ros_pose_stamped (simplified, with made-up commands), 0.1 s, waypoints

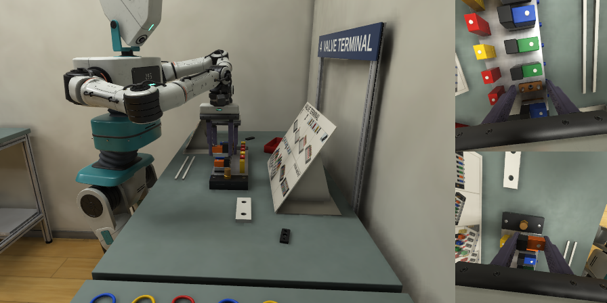R 454 -92 126, 0 0 -100, -98 -19 0, 56. L 410 128 53, 0 1 -100, -98 -19 0, 72. Base. Camera 731 -1028 454, -25 92 -32, 97 26 -1
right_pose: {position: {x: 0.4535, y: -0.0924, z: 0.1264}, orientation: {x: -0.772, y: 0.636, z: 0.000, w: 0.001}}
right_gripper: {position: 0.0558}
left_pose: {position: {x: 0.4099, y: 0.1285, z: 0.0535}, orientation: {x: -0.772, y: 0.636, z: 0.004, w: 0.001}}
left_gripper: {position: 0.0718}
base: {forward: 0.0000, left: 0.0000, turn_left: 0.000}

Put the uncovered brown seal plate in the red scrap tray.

right_pose: {position: {x: 0.4534, y: -0.0922, z: 0.1268}, orientation: {x: -0.770, y: 0.638, z: 0.000, w: 0.000}}
right_gripper: {position: 0.0454}
left_pose: {position: {x: 0.4112, y: 0.1285, z: 0.0484}, orientation: {x: -0.775, y: 0.632, z: -0.001, w: 0.002}}
left_gripper: {position: 0.0448}
base: {forward: -0.0001, left: 0.0001, turn_left: 0.000}
